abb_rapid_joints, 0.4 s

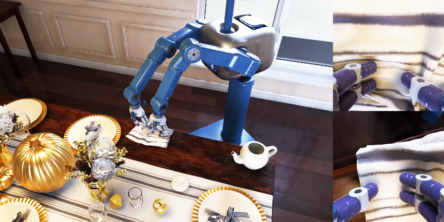R joints 100 -21 45 11 -57 -107, 628 -1 20, -10 8 -99, -52 85 12, 25, tips 0 -21 145, 12 21 147, -12 21 147. L joints 119 -17 89 31 -25 127, 570 96 20, 7 -10 -99, 75 -65 12, 28, tips 0 23 145, 12 -21 147, -12 -22 147. Torso joints 704. Camera 1003 1125 1220, -32 -66 -68, -89 46 -2
T_ROB_R: MoveAbsJ [99.7,-21.2,45.1,11.2,-57.0,-107.4], vmax, fine, tool0;
T_ROB_R: g_MoveTo 24.6;
T_ROB_R: Set_thumb [0.0,-20.8,145.2];
T_ROB_R: Set_index [11.5,21.1,146.7];
T_ROB_R: Set_middle [-11.5,20.6,147.0];
T_ROB_L: MoveAbsJ [118.6,-17.3,89.4,30.8,-24.7,127.0], vmax, fine, tool0;
T_ROB_L: g_MoveTo 27.5;
T_ROB_L: Set_thumb [0.0,23.0,145.1];
T_ROB_L: Set_index [11.5,-21.4,146.7];
T_ROB_L: Set_middle [-11.5,-21.7,146.5];
Set_torso [704.1];

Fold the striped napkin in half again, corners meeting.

T_ROB_R: MoveAbsJ [98.1,-21.2,42.4,8.4,-57.8,-109.9], vmax, fine, tool0;
T_ROB_R: g_MoveTo 25.9;
T_ROB_R: Set_thumb [0.0,-22.7,146.1];
T_ROB_R: Set_index [11.5,21.3,146.4];
T_ROB_R: Set_middle [-11.5,20.5,147.1];
T_ROB_L: MoveAbsJ [118.7,-16.6,90.9,31.8,-23.5,124.3], vmax, fine, tool0;
T_ROB_L: g_MoveTo 28.1;
T_ROB_L: Set_thumb [0.0,24.0,145.2];
T_ROB_L: Set_index [11.5,-21.0,146.3];
T_ROB_L: Set_middle [-11.5,-21.7,146.6];
